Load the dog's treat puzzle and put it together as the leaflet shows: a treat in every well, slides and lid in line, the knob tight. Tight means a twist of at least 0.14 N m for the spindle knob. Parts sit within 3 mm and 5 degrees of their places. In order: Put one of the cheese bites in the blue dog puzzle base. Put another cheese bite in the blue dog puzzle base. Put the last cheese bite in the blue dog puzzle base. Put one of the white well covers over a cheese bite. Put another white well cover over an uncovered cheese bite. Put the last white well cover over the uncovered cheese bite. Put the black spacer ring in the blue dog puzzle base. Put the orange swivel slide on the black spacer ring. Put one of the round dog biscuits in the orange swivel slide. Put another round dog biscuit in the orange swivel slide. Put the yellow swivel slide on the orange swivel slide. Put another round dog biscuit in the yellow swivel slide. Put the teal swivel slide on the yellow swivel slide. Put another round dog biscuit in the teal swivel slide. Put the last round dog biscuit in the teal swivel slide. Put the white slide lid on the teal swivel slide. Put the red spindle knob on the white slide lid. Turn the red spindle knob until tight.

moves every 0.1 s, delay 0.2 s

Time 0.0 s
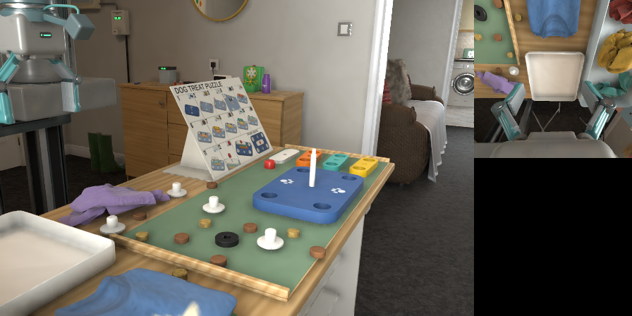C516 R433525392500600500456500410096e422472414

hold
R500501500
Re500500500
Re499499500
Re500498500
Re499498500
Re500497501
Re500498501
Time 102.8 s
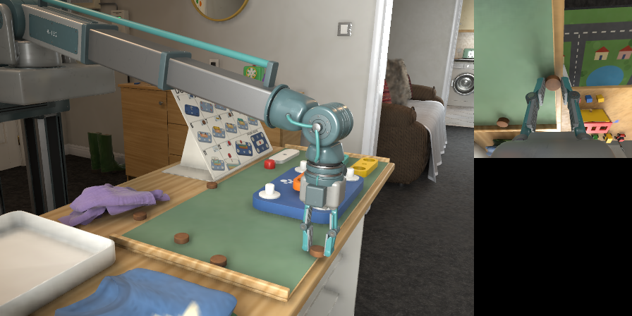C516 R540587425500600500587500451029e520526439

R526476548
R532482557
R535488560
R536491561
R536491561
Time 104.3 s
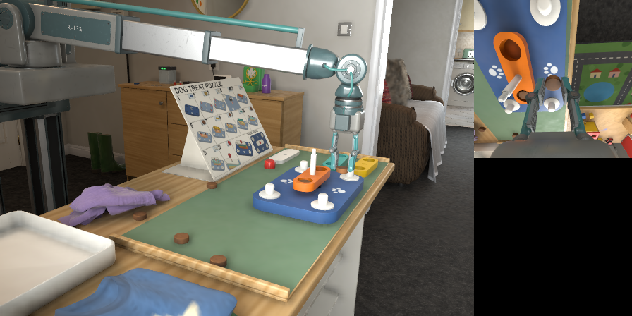C516 R565569498500600499587500451029e541509505

R480506537
R488509523
R495507511
hold
hold
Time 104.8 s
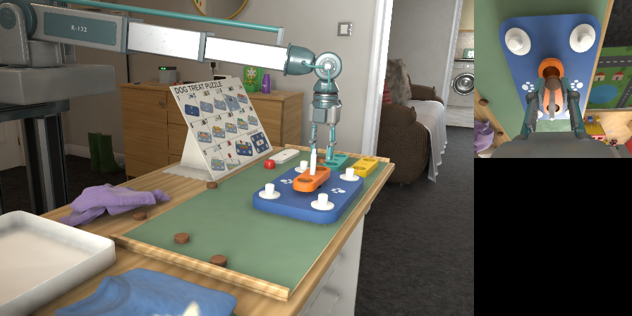C516 R557570513500600500587500451029e533510518

hold
hold
R500506501
R500511502
R501514502
R501513502
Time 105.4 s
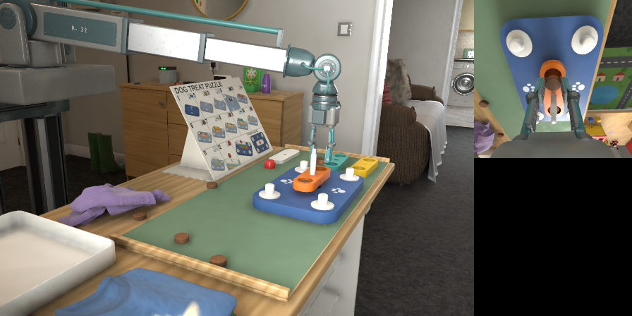C516 R557572513500600500587500451029e533512519

R501509501
R500506500
R500503500
R500502500500500500504
hold
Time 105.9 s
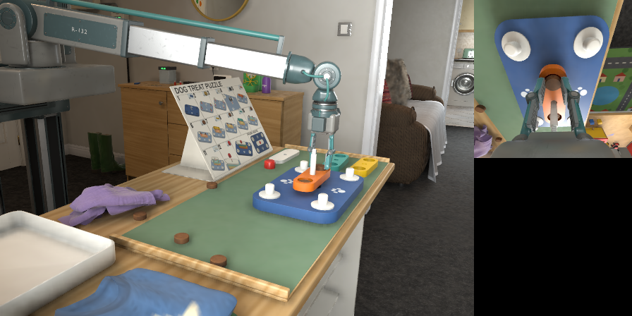C516 R557575514500600500587500451029e534515519

hold
hold
hold
hold
hold
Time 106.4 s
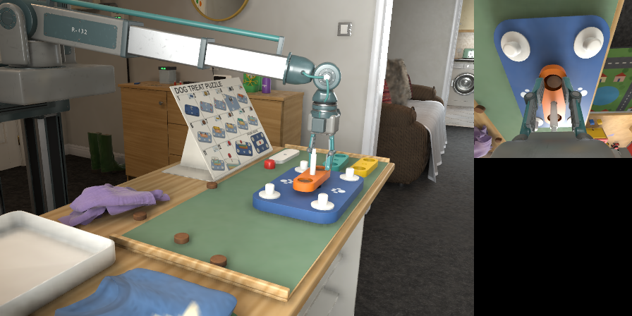C516 R558576514500600500587500451033e534515519

R492499504500500500493
R486498507
R486499507
R492502504500500500504
R498506501
R501507500
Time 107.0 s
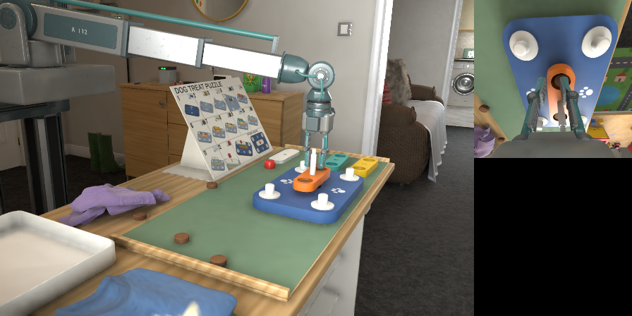C516 R554576516500600500587500451026e530515521

R501505500
hold
R500502500500500500494
hold
R500502499
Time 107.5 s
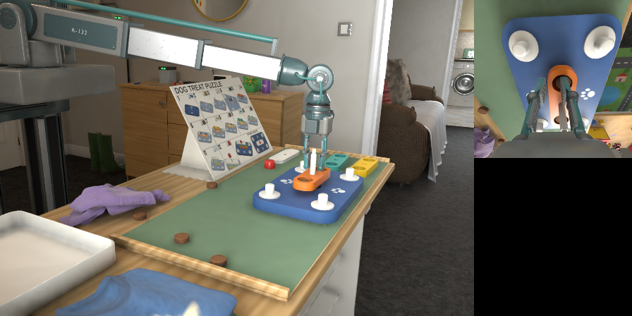C516 R554577516500600500587500451024e530516521

hold
hold
hold
hold
hold
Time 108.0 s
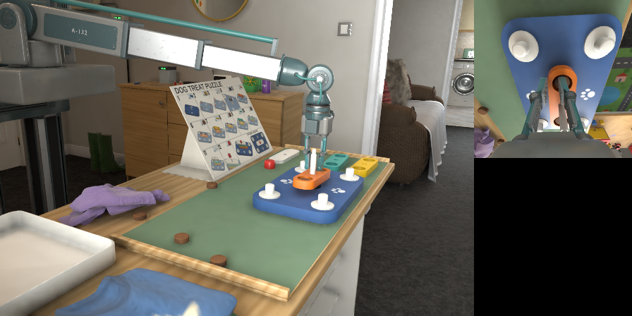C516 R554577516500600500587500451020e530516521

R500500499
R500497499
R501493498500500500514
R507492496
R513493493
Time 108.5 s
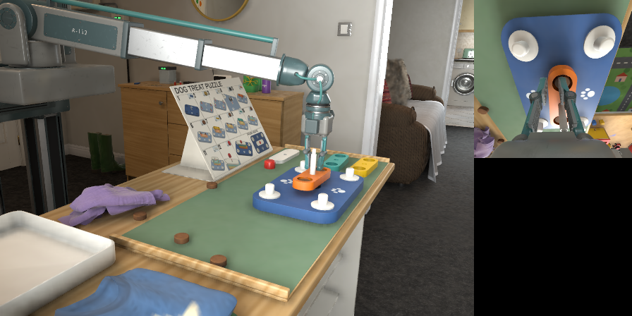C516 R554576516500600500587500451020e530516521

R513496494
hold
hold
hold
hold
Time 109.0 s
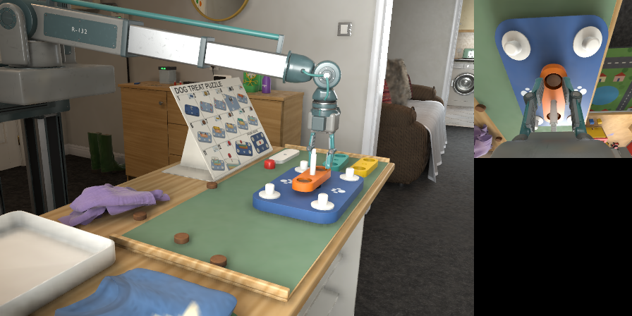C516 R558574514500600500587500451034e533514519

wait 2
R505492506
R511486513500501500536
R524489527
R535498540
R543507548500501500500
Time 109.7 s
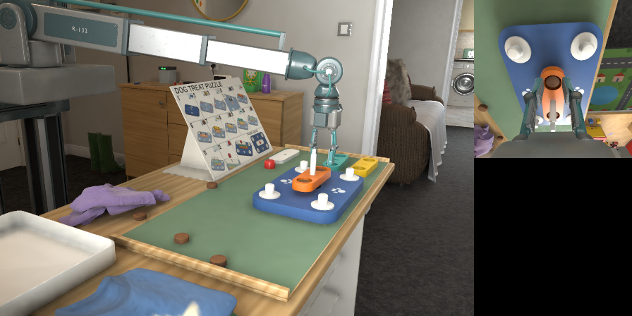C516 R561571518500600500587500450038e537511522

R545511551
R545513551500502500500
R545513550
R546513551500502500500
R546512550
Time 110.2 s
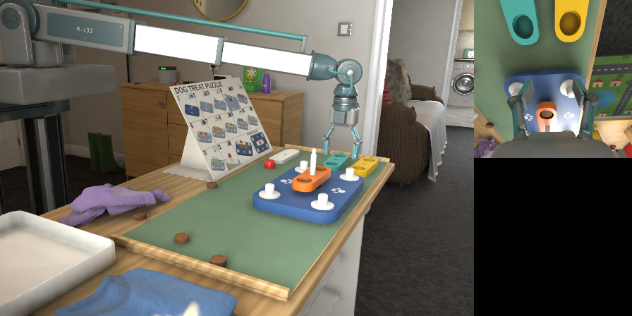C516 R580575538500600499586500449070e555515540

R545512548
R541512545501501499500
R534513536
R525513526500501500500
R515509514500501500500
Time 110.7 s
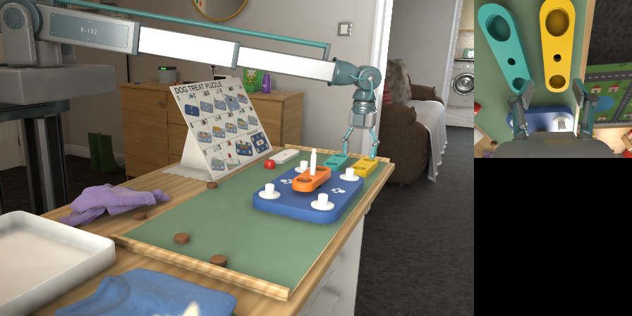C516 R599581558500600500585500447070e574520557

R507505507
hold
hold
hold
R502507500
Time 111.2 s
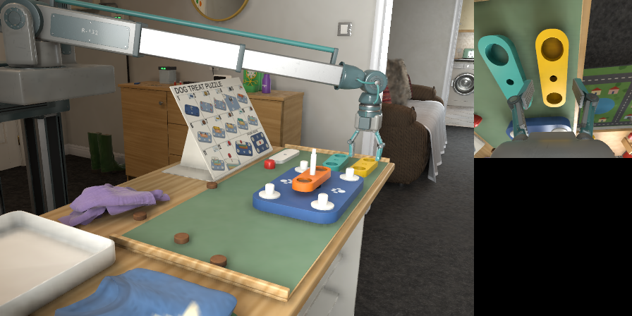C516 R602583561500600500585500447070e578522561

R503514500
R503518500
R502518500
R501513500
R500508500
hold
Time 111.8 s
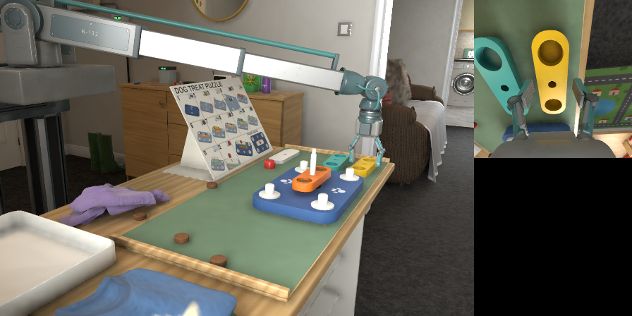C516 R603589561500600500585500447070e579528561

hold
hold
R500500500500501500477
hold
hold
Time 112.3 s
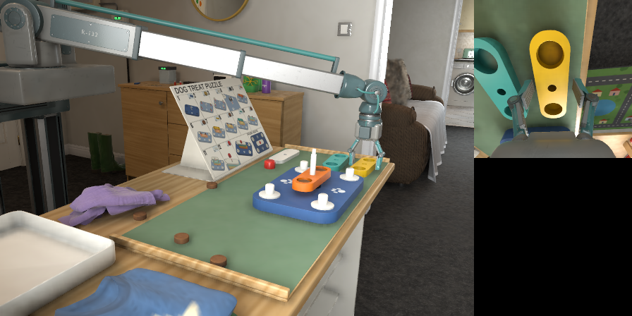C516 R603590561500600500584500446067e578529561

hold
R501501500
hold
R500499500
R498488498500500500490
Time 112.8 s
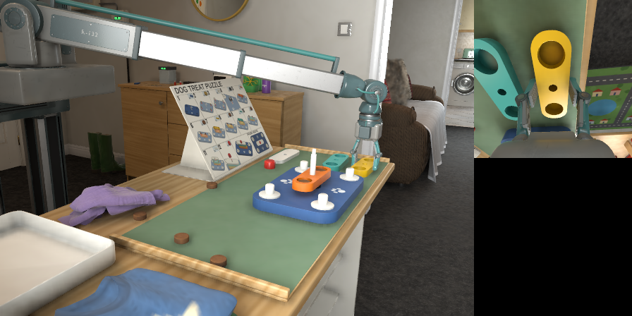C516 R603590561500600500584500446054e579529561

R495475495
R486460485500499500500
R476453474
R467455463500498500500
R462460456
R459466452
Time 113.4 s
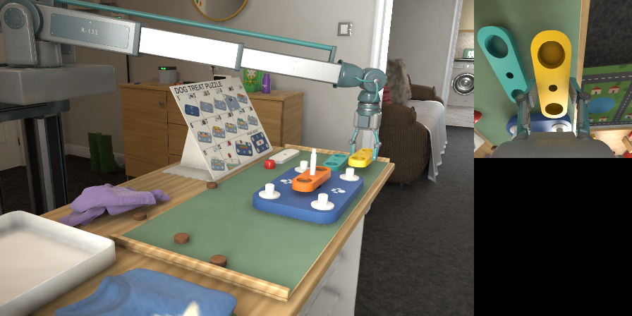C516 R598577556500600500585500447053e571515554

R458470451500499500500
R457472450
R457473450500499500500
R457474449500499500500
R457474448
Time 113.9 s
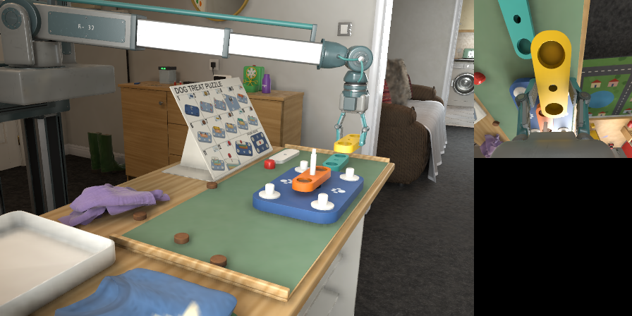C516 R580563535500600500585500448053e553503536

R456475449500498501500
R456477450
R458484450
R461492453499499500500
R469504464
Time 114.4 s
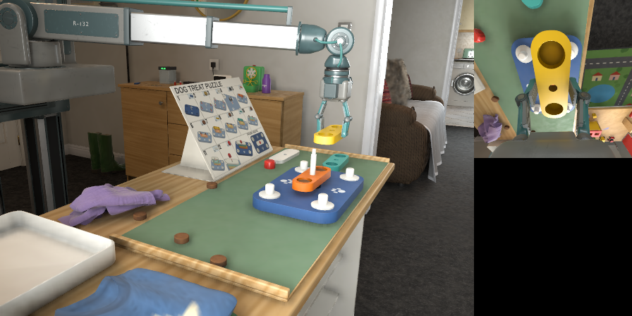C516 R559552512500600500587500450053e535494517

R479513476
R490513488
hold
hold
hold
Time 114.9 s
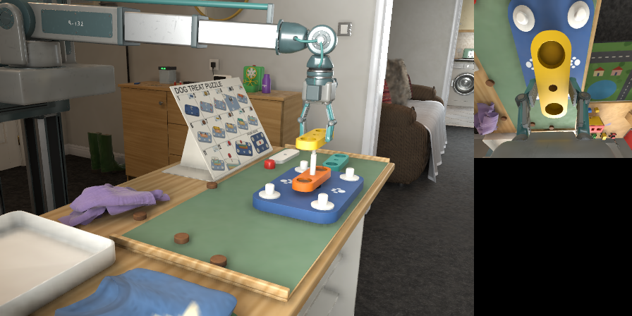C516 R551555502500600500587500451053e527497509

R500504500
R500508500
R500512500
R500514500
R500513500
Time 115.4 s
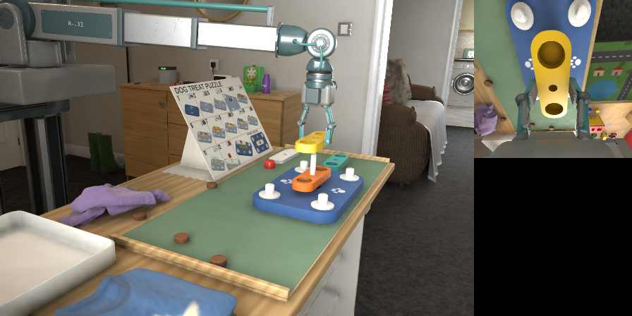C516 R551557502500600500587500451053e527499509

R500512500
R500510500
R500508501
R500505501
R500503501
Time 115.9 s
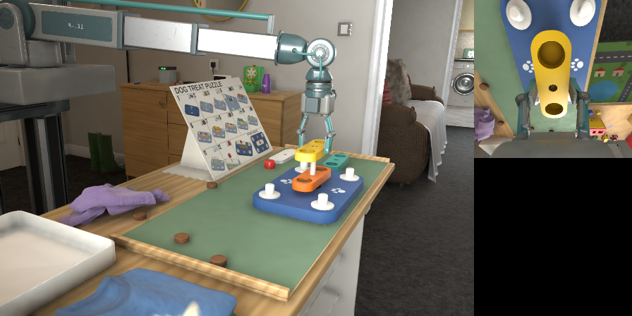C516 R551562502500600500587500451053e527503509

hold
hold
hold
R500507501
R500515501
R501523502
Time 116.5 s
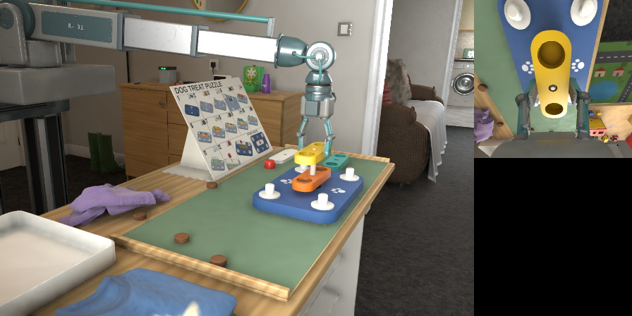C516 R551563502500600499587500451053e527505509

R502527502
R502523502
R502517501
R501511501
R501507501
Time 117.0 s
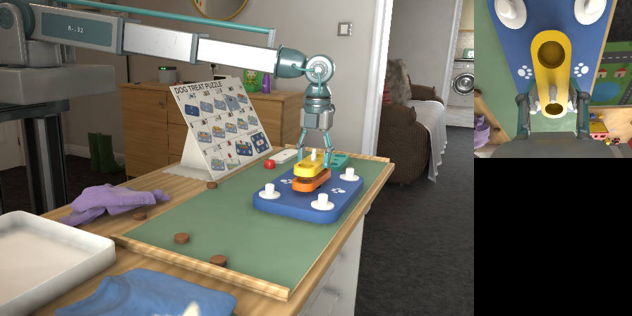C516 R551573502500600499587500451053e527513509

R501505501
hold
hold
hold
R501501501500500500514
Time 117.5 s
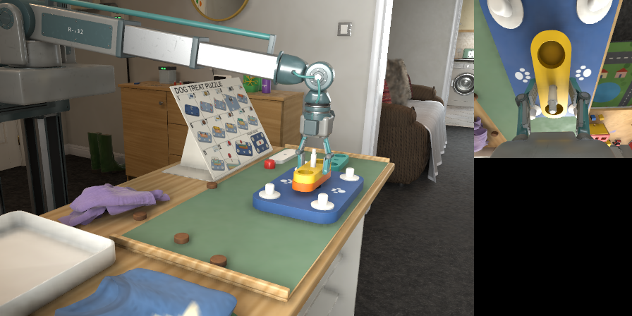C516 R551575502500600499587500451053e527514509

R501501501500500500512
hold
R500500500
hold
hold
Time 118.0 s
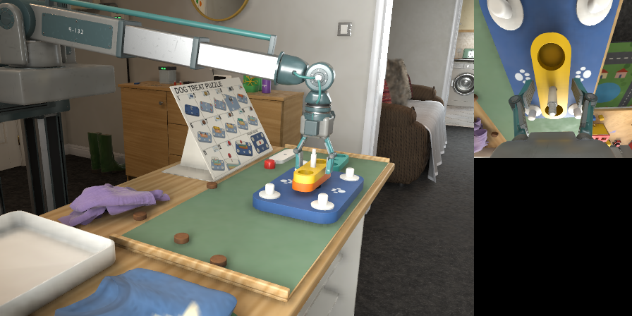C516 R551575502500600499587500451066e527515509

R499493499
R498482496
R491473486500500500486
R482472471
R473479457500500500481
R468491448
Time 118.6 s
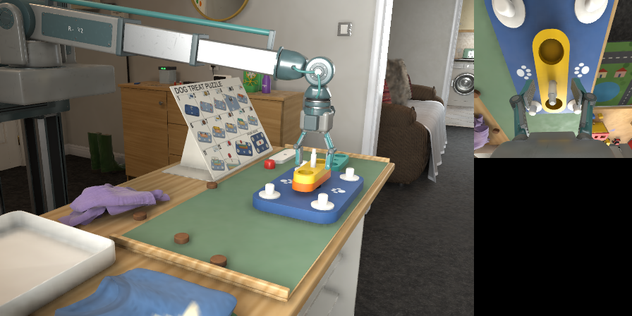C516 R548568498500600499587500451058e525508505

R466500445
R465507443
R465510442
R466512442
R466512443
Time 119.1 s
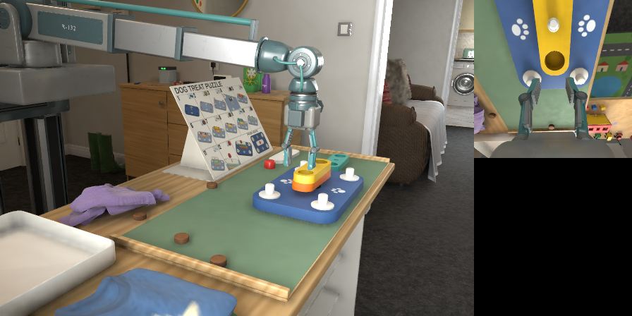C516 R535567478500600500587500451046e511508486

R464512444
R463511444
R463510444
R464510445
R465511445
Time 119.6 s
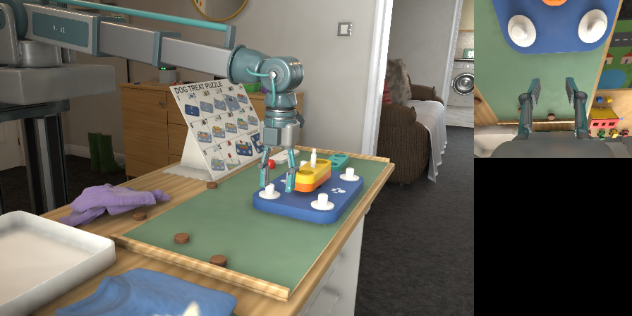C516 R520572454500600500587500451046e498512465

R464512445
R464512444
R465512445
R467511447
R471512454
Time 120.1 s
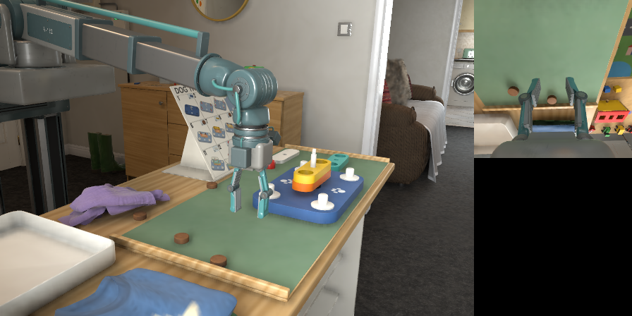C516 R504577430500600500587500451046e484516444

R477513465
R485512478
R492508489
hold
R499501499
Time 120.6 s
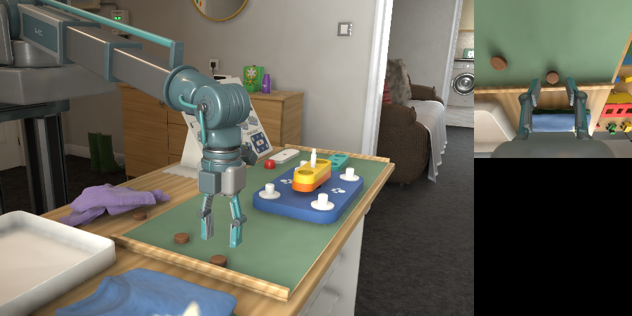C516 R494582415500600500587500451046e477521432

hold
hold
R501507501
R501515502
R501519501
R501518500
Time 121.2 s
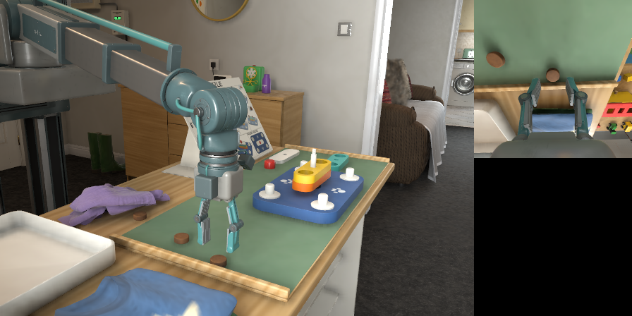C516 R494583414500600499587500451046e477523432

R501513500
R500508500
hold
hold
hold
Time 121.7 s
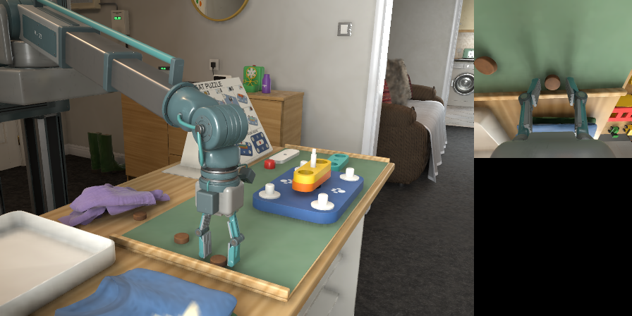C516 R494589414500600499587500451046e477527432

R500500500501499500480
hold
hold
R500500500500500500500
hold
hold
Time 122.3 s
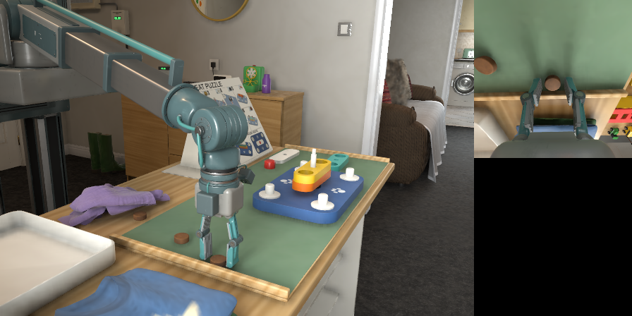C516 R494589414500600500587500451031e477527432

R500498501
R502489503
R505478507
R513471520
R522470534
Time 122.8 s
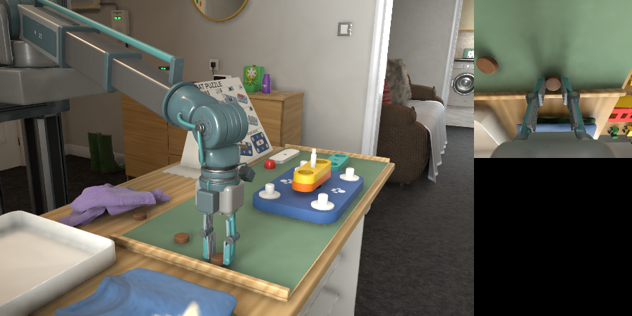C516 R494586415500600500587500451028e477524432

R529473546
R533479551
R534484553
R535487554
R535488556
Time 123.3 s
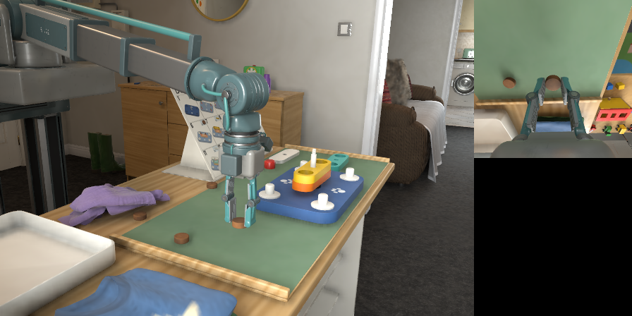C516 R506576433500600500587500451028e487515448

R534488556
R534488554
R534488553
R535488552
R535489553
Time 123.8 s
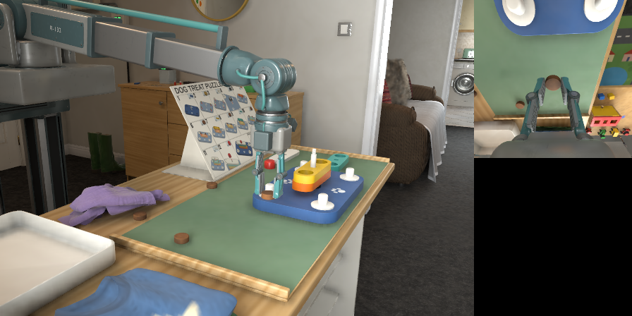C516 R521571456500600500587500451028e500511469

R534489553
R534490553
R533490552
R532491549
R527495541
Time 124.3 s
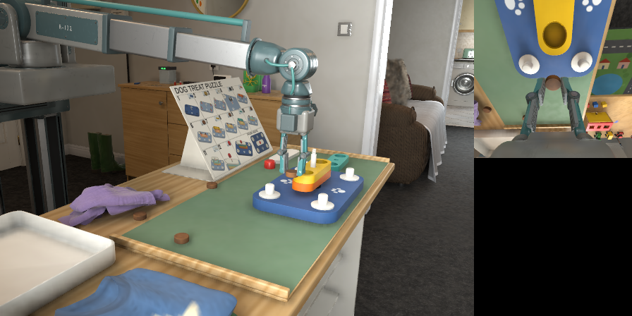C516 R536566478500600500587500451028e514507488

R520499531
R512502518
hold
hold
hold
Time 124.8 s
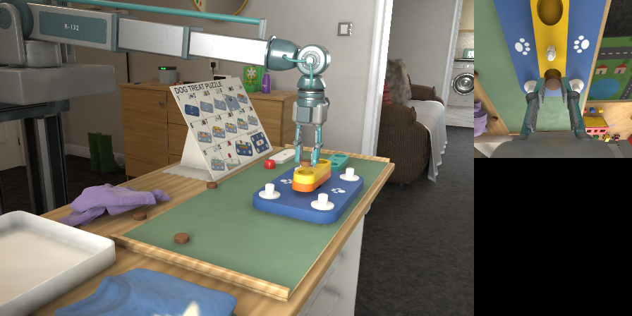C516 R544565490500600500587500451028e521506498

hold
R499505500
R498510499
R498513499
R499512499
R499510499
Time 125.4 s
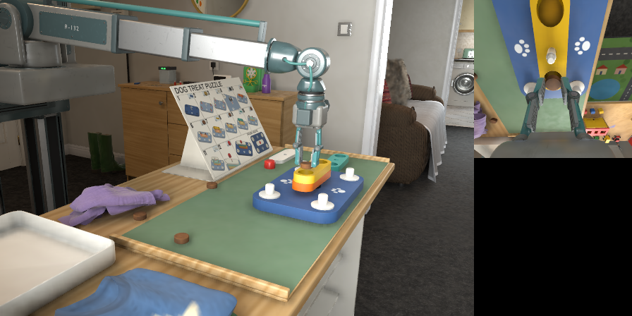C516 R544568490500600500587500451028e521508498

R500507500
R500504500
R500502500500500500504
hold
hold
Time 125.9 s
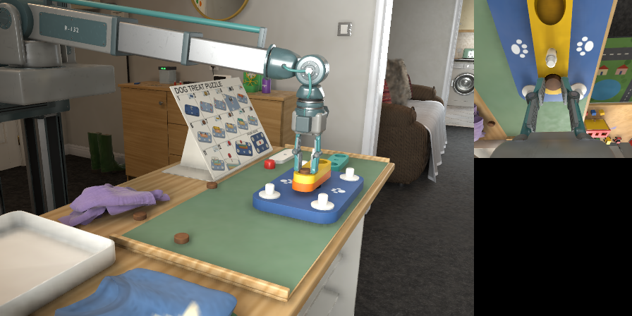C516 R544571490500600500587500451028e521511498

hold
hold
hold
hold
R495490502
R488481505500500500513
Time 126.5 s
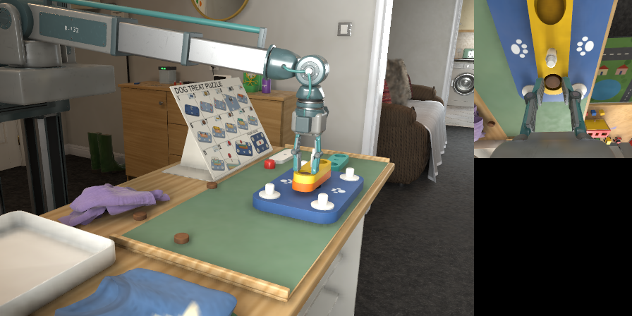C516 R544571490500600500587500451033e521511498

R470483513
R454493520
R441505526
R437512529
R436516529
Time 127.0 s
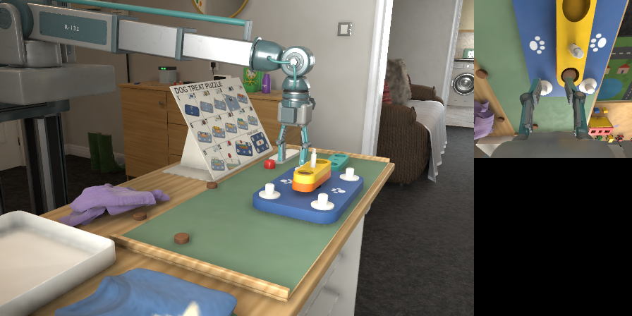C516 R531567496500600500587500451046e507507504

R436517528
R437518526
R437519526
R439519525
R443519524
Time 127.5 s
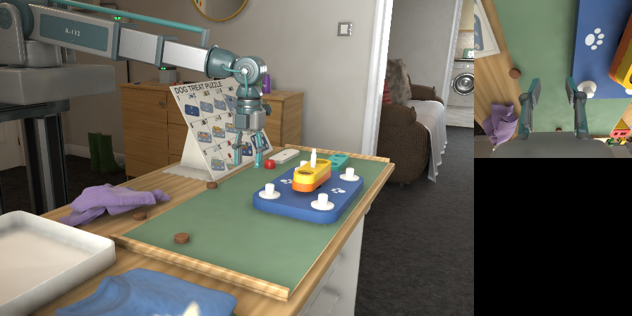C516 R504574508500600500587500451046e480512516

R454519519
R466518514
R481512508
R491506504
hold
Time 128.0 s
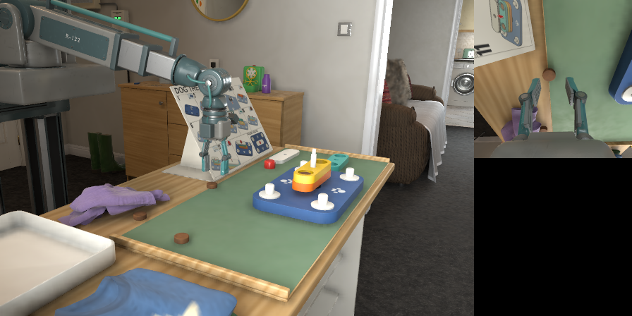C516 R485582516500600500587500451046e463518523

hold
hold
R501507500
R501514500
R501518500
R500518500
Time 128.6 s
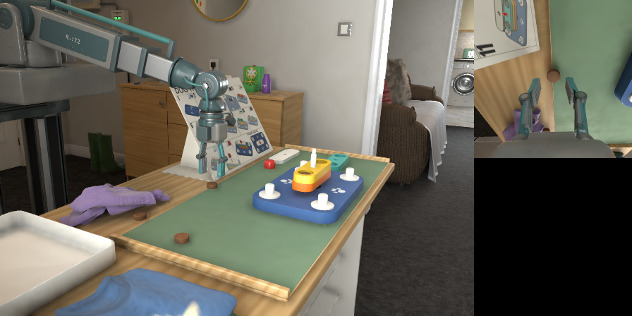C516 R485584516500600500587500451045e462520523

R500513500
R500509500
hold
hold
hold
